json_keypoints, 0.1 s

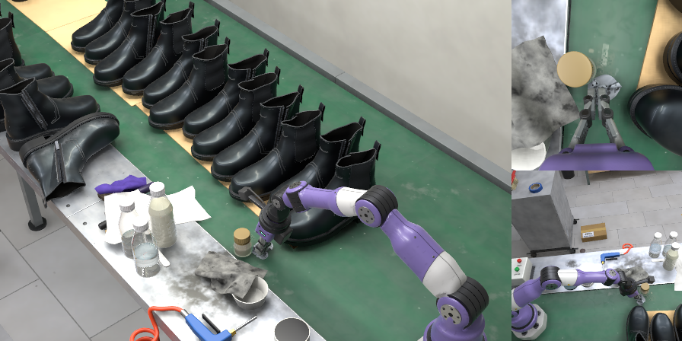R 404 -287 14, 28 -20 -94, -58 -81 0, 1. Camera 211 1052 1402, 11 -75 -65, -99 -11 -4
{"arm": {"points": [370.5, -263.8, 126.9, 409.8, -278.6, 14.0, 397.4, -296.1, 14.0]}}

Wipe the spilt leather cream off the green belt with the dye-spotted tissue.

{"arm": {"points": [369.7, -270.7, 126.9, 408.4, -286.8, 14.0, 396.5, -302.9, 14.0]}}
